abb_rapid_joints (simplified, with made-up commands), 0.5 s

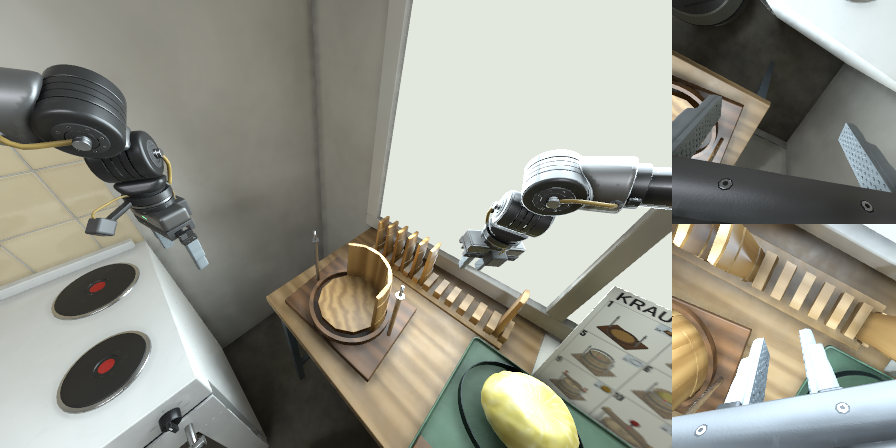R joints 115 41 -119 109 -66 0 -23, 562 -307 238, 26 0 -97, -3 -100 -1, 30. L joints 142 47 -133 119 -73 28 129, 442 363 342, 0 0 -100, 41 91 0, 110. Torso joints 755. Base. Camera 136 8 684, 78 7 -62, 9 -100 0
T_ROB_R: MoveAbsJ [115.0,40.9,-119.3,108.5,-66.1,0.2,-22.7], v10, fine, tool0;
T_ROB_R: g_MoveTo 30.1;
T_ROB_L: MoveAbsJ [141.8,46.5,-132.7,119.1,-72.6,28.2,129.4], v10, fine, tool0;
T_ROB_L: g_MoveTo 110.0;
Set_torso [755.5];
Set_base [0.0,0.0,0.0];

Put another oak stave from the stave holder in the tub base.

T_ROB_R: MoveAbsJ [116.3,52.2,-124.4,110.9,-72.3,-4.8,1.2], v300, fine, tool0;
T_ROB_L: MoveAbsJ [141.8,46.6,-132.7,119.0,-72.7,28.2,129.2], v10, fine, tool0;
